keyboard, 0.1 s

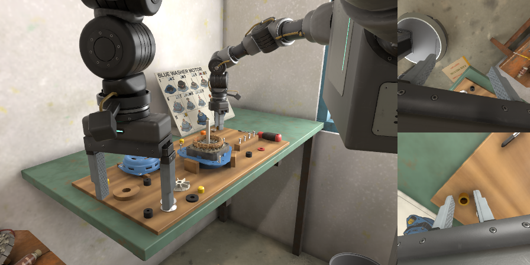R 87 403 1283, 0 100 0, 32 0 -95, 36. L -97 225 385, 0 100 0, -96 0 28, 96. Base. Camera 430, 0 32 95, 100 1 0

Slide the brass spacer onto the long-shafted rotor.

R> x8
